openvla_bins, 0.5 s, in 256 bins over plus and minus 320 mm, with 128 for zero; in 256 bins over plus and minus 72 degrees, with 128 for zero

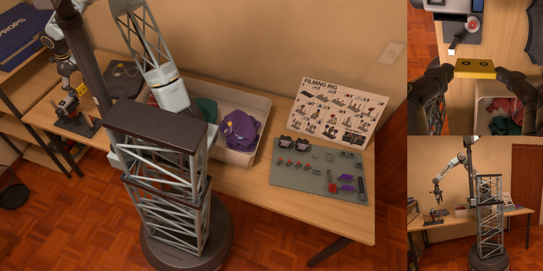R -616 -244 1315, 1 59 81, 38 -75 55, 53, tips 0 -40 175, 30 103 173, 0 36 178, -30 99 175. Base. Camera 1181, 0 -61 -79

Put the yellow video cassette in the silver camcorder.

103 138 132 128 128 128 64 128 128 128 128 128 128 128 128 128 128 128 128 128 128 128
